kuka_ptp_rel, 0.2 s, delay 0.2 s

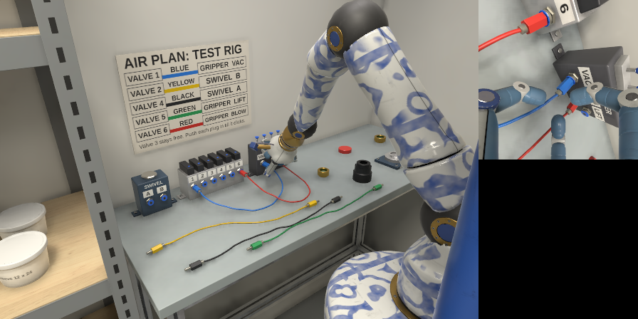R joints -19 33 -20 113 -42 -11 95, 660 26 66, 69 1 -72, 52 -70 49, 32, tips 0 -24 133, 21 12 133, -21 12 133. Torso joints 519. Base. Camera -224 462 532, 85 -32 -41, -37 -93 -5

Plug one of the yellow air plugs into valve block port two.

PTP_REL {A1 9.65, A2 -3.12, A3 11.40, A4 1.09, A5 3.96, A6 6.51, A7 -6.56}
